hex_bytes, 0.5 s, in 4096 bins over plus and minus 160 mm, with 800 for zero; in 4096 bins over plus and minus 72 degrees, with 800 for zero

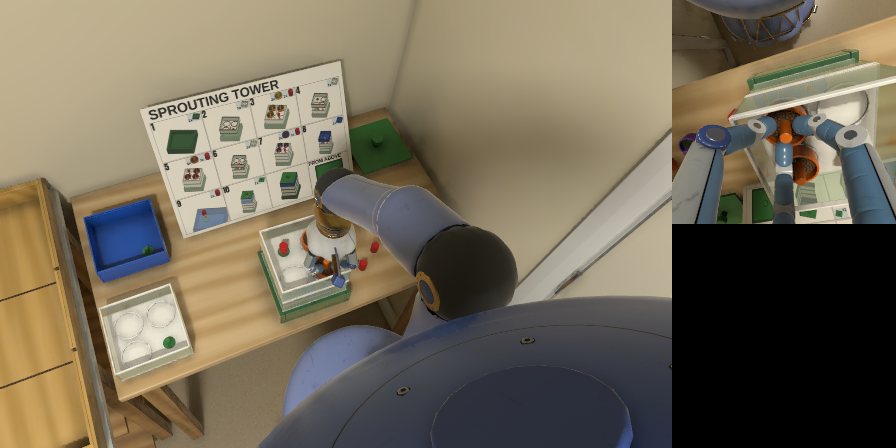R 61 915 439, 0 100 0, -92 0 39, 20, tips 0 -17 146, 16 9 146, -16 9 147. Base. Camera 1047, 7 86 50, 100 -9 0

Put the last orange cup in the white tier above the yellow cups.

6D57645CB7FD7FC7E2DB1800800800800800800800800800800800800
